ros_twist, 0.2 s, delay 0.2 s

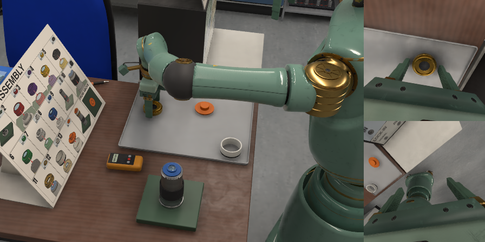R 381 -158 263, 0 0 -100, 0 -100 0, 110. L 604 215 22, 0 0 -100, 34 -94 0, 73. Base. Camera -87 1172 1032, 39 -63 -67, -84 -54 3

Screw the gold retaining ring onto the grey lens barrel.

right_twist: {linear: {x: 0.000, y: 0.000, z: 0.000}, angular: {x: 0.00, y: 0.00, z: 0.00}}
right_gripper: {position: 0.110}
left_twist: {linear: {x: 0.000, y: 0.000, z: 0.000}, angular: {x: 0.00, y: 0.00, z: 0.00}}
left_gripper: {position: 0.073}
cmd_vel: {linear: {x: 0.000, y: 0.000}, angular: {z: 0.00}}
